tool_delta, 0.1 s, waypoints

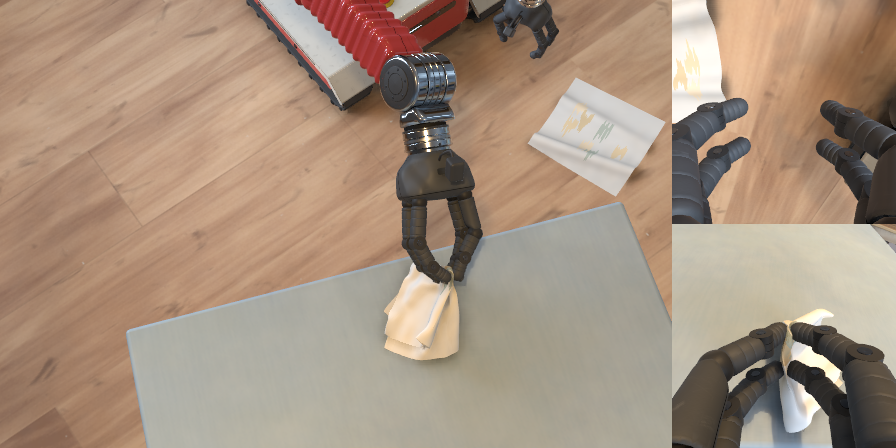R 66 1295 536, 14 45 -88, -93 -24 -26, 0, tips 19 -4 147, 18 13 147, -18 9 148, -18 -7 148. L 281 1993 1346, 0 100 0, -81 0 59, 57, tips 18 36 147, 18 -37 147, -18 -37 146, -18 37 146. Camera 2164, -5 91 42, 100 6 0

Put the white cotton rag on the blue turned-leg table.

R498487502498500493500t500511495i500484493m500482492r500519491 L500500500500500500501t500501499i500500500m500501500r500499500
